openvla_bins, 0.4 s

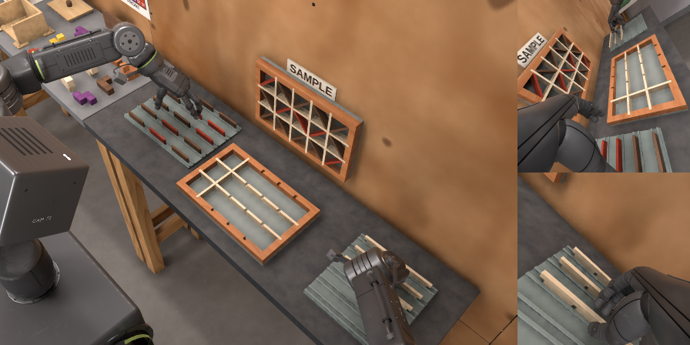R 247 222 1056, -1 63 77, 71 -54 45, 16, tips 12 25 104, 20 53 105, 5 54 105, -9 33 55, -17 33 50. L -195 -149 1219, 0 63 78, -97 -20 16, 81, tips 13 11 103, 20 -89 104, 6 -90 105, -8 -33 56, -18 -33 50. Base. Camera 995, 0 -63 -78

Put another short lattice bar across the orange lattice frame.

129 132 132 128 128 128 49 128 128 128 128 128 128 128 128 128 128 128 128 128 128 128 128 128 128 128 128 128 255 128 128 128 128 128 128 128 128 128 128 128 128 128 128 128 128 128 128
